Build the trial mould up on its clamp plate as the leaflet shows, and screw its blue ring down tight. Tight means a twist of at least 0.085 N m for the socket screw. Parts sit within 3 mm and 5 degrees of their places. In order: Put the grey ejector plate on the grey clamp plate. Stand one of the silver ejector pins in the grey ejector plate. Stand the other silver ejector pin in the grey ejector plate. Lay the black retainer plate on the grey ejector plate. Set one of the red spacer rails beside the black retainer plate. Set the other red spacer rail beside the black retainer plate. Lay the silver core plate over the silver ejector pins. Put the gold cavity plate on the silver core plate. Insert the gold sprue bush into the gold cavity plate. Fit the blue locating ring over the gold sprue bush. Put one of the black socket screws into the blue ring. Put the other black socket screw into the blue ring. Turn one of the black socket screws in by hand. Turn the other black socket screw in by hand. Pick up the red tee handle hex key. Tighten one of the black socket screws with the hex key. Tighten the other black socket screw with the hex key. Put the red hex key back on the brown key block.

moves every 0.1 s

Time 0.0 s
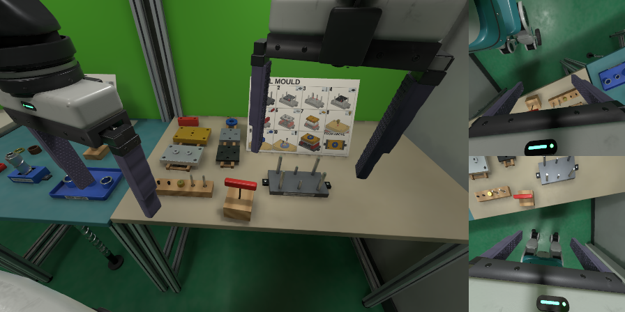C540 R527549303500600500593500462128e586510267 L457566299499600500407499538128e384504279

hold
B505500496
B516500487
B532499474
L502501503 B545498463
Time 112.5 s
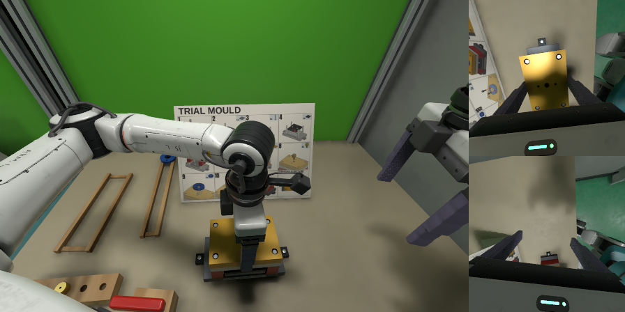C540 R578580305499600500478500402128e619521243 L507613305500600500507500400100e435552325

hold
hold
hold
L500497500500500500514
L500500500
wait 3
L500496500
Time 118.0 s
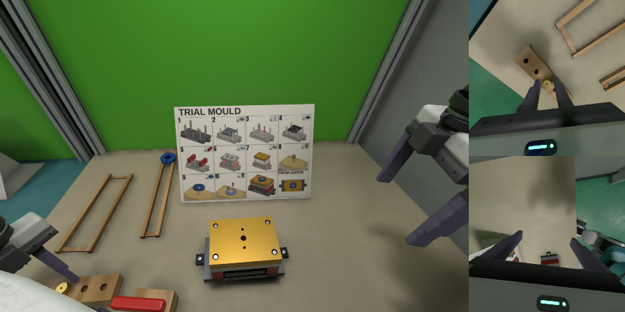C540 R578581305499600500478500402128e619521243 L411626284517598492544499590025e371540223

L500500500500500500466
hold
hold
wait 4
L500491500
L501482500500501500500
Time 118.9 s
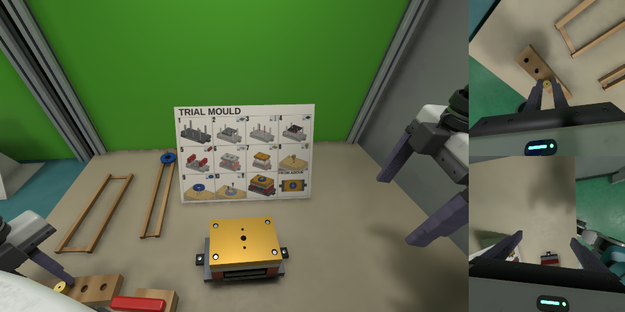C540 R578581305500600500478500402128e619521243 L411623284517598492544499590023e371539223

L505476503500505499500
L510472507500510499500e496503512
L521472514500521500500e490505537
L531474520500531500500e487506561
L537478523499536500500e489506576
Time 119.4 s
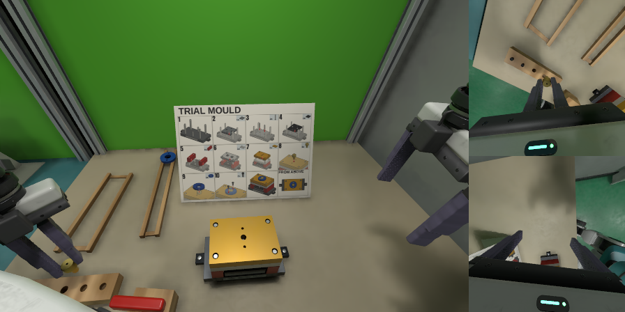C540 R578580305500600500478500402128e619521243 L421608291513598487574499567023e368540237

L539482523499537500500e498506583
L541484523500536499500e508506583
L543485522500534499500e518506580
L547487517500530499500e527505578
L551489513500526499500
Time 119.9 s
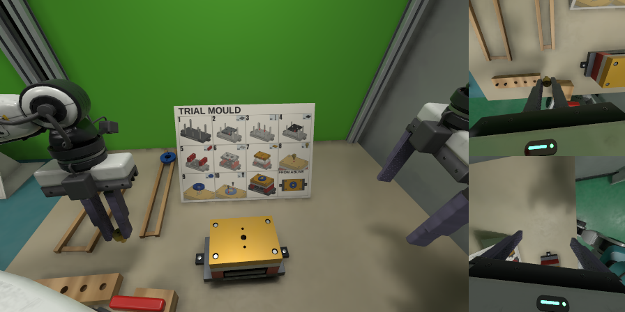C540 R578580305500600500478500402128e619521243 L445600302502598480599500510023e374543282

L553491509501522499500
L554493506501518499500
L554494502500515500500
L555495500500513499500
L554496500500512499500
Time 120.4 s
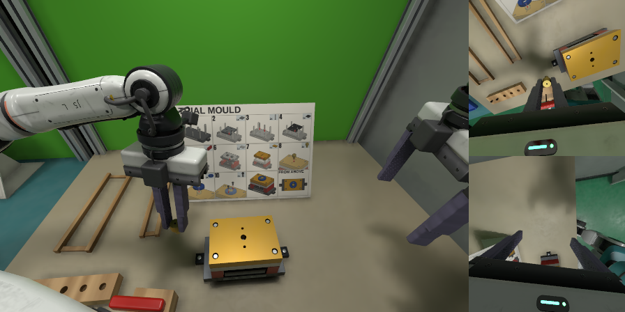C540 R578580305500600500478500402128e619521243 L474596304496598481598500479023e401543313

L553497500500512499500
L553498500500511499500
L552500500501511499500
L544502499501509499500
L534504499500507499500
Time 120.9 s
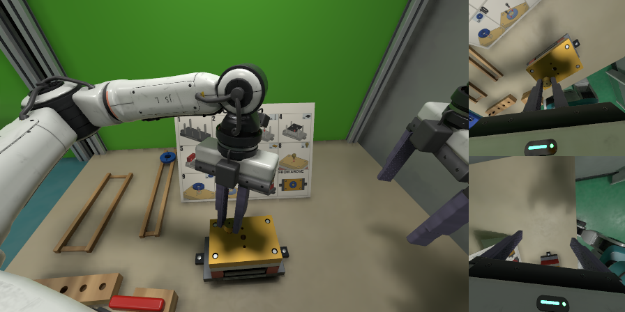C540 R578580305500600500478500402128e619521243 L500596304492598482592500460023e432542325

L523506500500505499500
L514507500500503499500
L508507500
L503505500
L501503500
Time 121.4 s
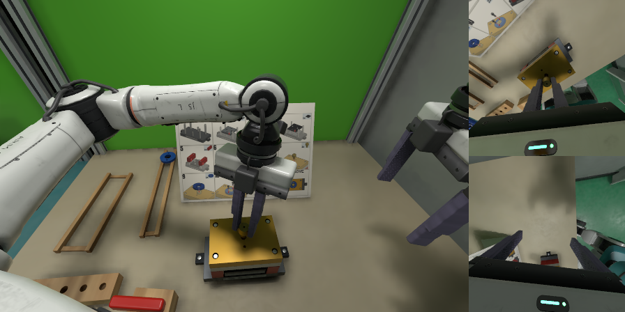C540 R578580305500600500478500402128e619521243 L506599304492598482590499456023e439544326

hold
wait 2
L500500501
L500502501
L500503501
L499504501
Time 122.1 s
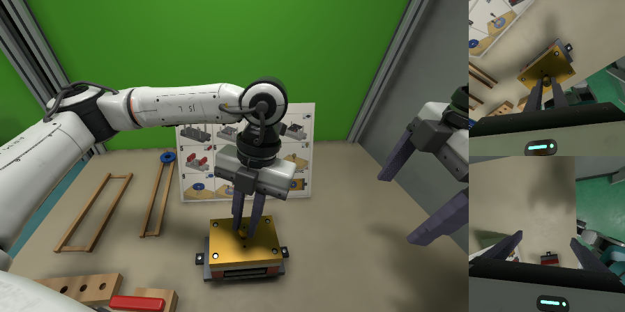C540 R578580305499600500478500402128e619521243 L506600304492598482590499456023e439544326

L499505501
L499505500500501500500
L500505500
L500505500
L500505501
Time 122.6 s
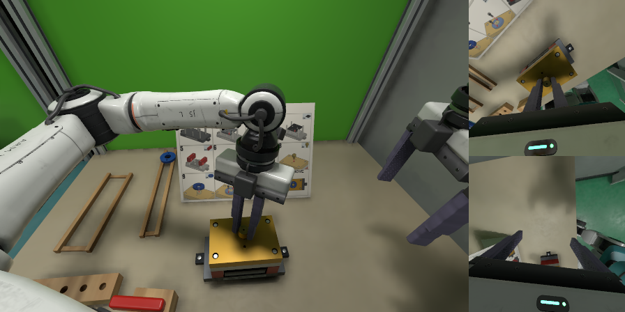C540 R578580305499600500478500402128e619521243 L506603304492598482590499456023e439546326

L500505500
L500505500
L500504500
L500504500
L500505501
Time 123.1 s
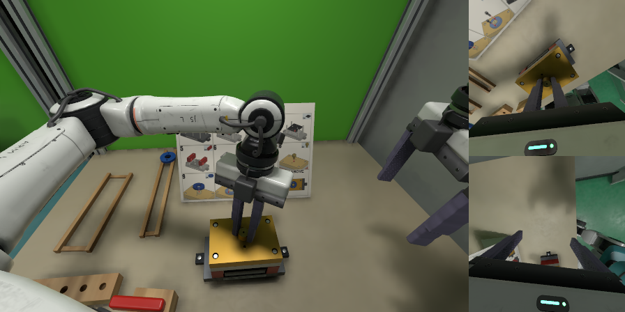C540 R578580305499600500478500402128e619521243 L506605304492598482590499456023e439547326

L500505501
L500504501
hold
L500502500
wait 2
L500500500
hold
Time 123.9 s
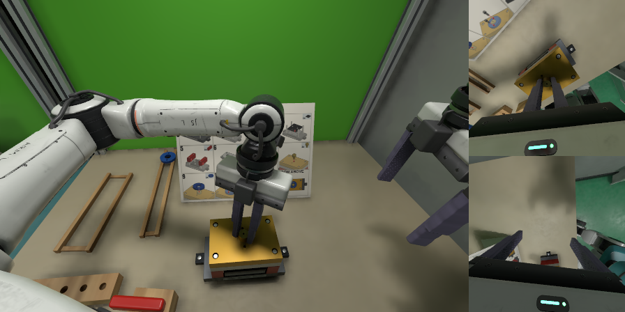C540 R578580305499600500478500402128e619521243 L506607304492598482590499456023e439548326

hold
hold
L500500500500500500515
hold
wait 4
L500497500
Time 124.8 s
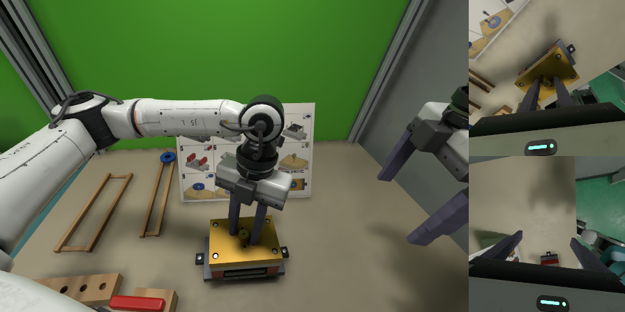C540 R578580305499600500478500402128e619521243 L506607304492598482590499456038e439548326

L500491500
L499481502500499500500
Re500500500 L494469505500498500500e494480500
L486466510501495500506e483471498
L475474518501492500500e470478495
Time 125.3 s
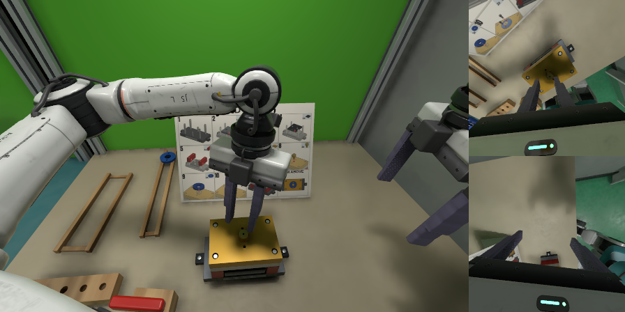C540 R578580305499600500478500402128e619521243 L503595307493598483591499459038e435540326

L466486525501489500505
L460498529501487500500
L458505530501486500500
L456509530501485500500
L456511531501486500504
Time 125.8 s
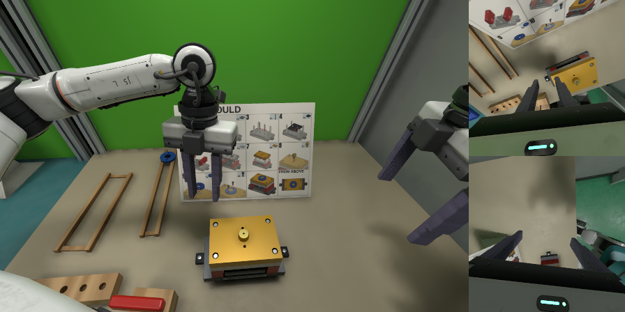C540 R578580305499600500478500402128e619521243 L482593322498599484599499483043e412539319

L457512531501486501500
L458511531502486501506
L458511531502486501500
L457511531502486500508
L457511531502486500500
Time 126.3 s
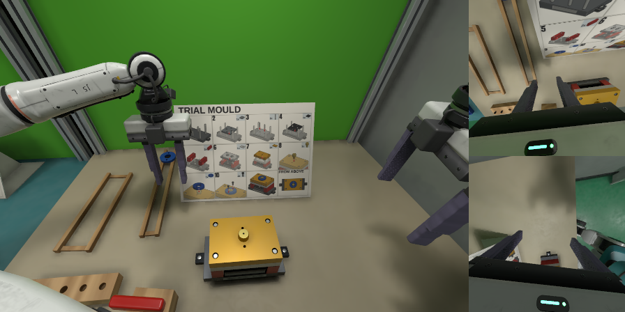C540 R578580305499600500478500402128e619521243 L458599339503599486600499510051e395543309

L456511530502486501500e483499485
L456511531502486501500
L457512533502485501505
L457513532502485501500
L459513533502483501504
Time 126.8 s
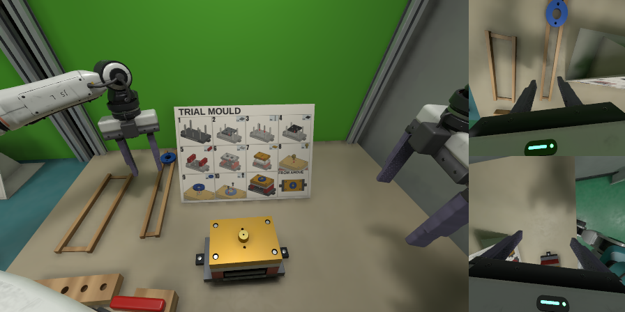C540 R578581305499600500478500402128e619521243 L435607356505599489593499537056e388545303

L463513536502479502500
L471513541503474502505
L483512544503468503500
L497510542503465503506
L512508539503464504500
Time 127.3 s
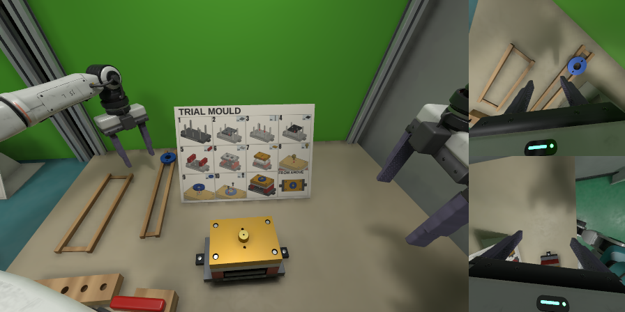C540 R578581305500600500478500402128e619521243 L422613377506600495562500579071e396547309

L522507536503463504505
L526507533502464504500
L525508528502468504503
L521508522502475503500
L515508517501482502500
